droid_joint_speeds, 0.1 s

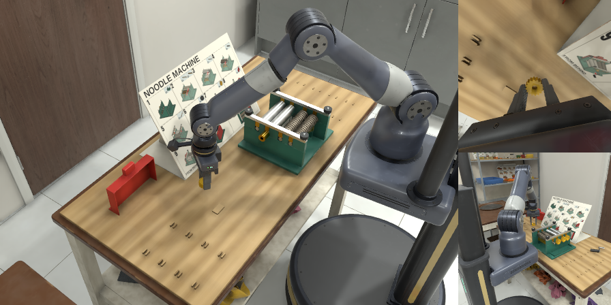R joints -37 61 67 1 52 -11, 502 339 813, 1 2 -100, 74 -67 -1, 33. Torso joints 505. Base. Camera 5 1105 1791, 35 -64 -69, -87 -49 1

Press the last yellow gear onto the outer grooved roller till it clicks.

[0.10, -0.49, 0.26, 0.35, -0.02, 0.65, 1.00, -0.001, 0.000, 0.000, 0.00]
